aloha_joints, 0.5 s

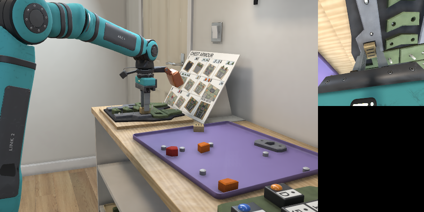R joints -51 10 95 0 76 38, 498 536 58, 0 0 -100, -23 97 0, 27. Base. Camera 372 -739 333, 14 97 -21, 99 -14 0
[-0.886, 0.173, 1.650, 0.002, 1.318, 0.657, 0.25, 0.000, 0.000, 0.000]

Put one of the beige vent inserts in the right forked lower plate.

[-0.886, 0.177, 1.668, 0.002, 1.295, 0.656, 0.15, 0.000, 0.000, 0.000]
